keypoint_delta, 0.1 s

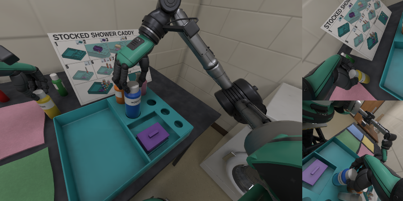R -37 205 281, -2 100 3, -79 0 -61, 32, tips 15 23 124, 22 69 125, 4 71 125, -12 63 122, -28 65 109. L -360 275 293, 0 100 0, 5 0 -100, 22, tips 15 -27 124, 21 -64 126, 4 -64 126, -12 -58 122, -27 -60 109. Base. Head -26 32. Camera 398, 7 68 73, 100 -10 0

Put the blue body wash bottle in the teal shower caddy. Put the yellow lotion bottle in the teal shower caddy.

R500503500488500491511500510t502518496i499488497m500494498r500500500l500500500 L500500500499500515501500485t501488497i500507498m500506498r500499500l500499500 B500500500 E500500
